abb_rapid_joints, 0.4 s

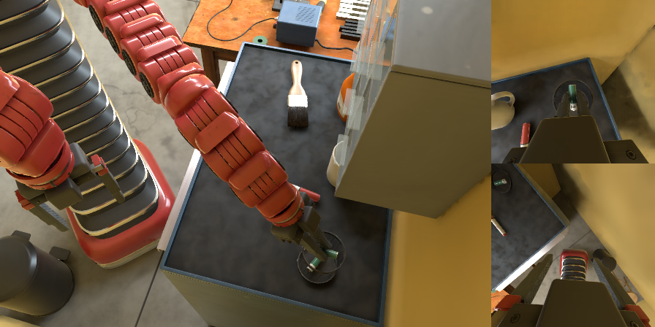R joints 14 36 -24 5 15 -40 41, 626 64 270, 0 0 -100, 0 -100 0, 80. L joints 30 27 -13 2 -24 -20 36, 831 384 104, 48 34 -81, 57 -82 0, 13. Torso joints 830. Camera 945 165 814, -43 23 -87, 50 86 -2
T_ROB_R: MoveAbsJ [14.1,35.7,-24.3,4.8,14.6,-39.9,40.5], vmax, fine, tool0;
T_ROB_R: g_MoveTo 80.0;
T_ROB_L: MoveAbsJ [29.7,27.2,-12.6,2.0,-23.6,-20.0,35.6], vmax, fine, tool0;
T_ROB_L: g_MoveTo 12.5;
Set_torso [830.3];

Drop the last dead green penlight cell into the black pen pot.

T_ROB_L: MoveAbsJ [29.3,27.1,-12.3,1.8,-23.8,-19.5,35.9], vmax, fine, tool0;
T_ROB_L: g_MoveTo 0.3;
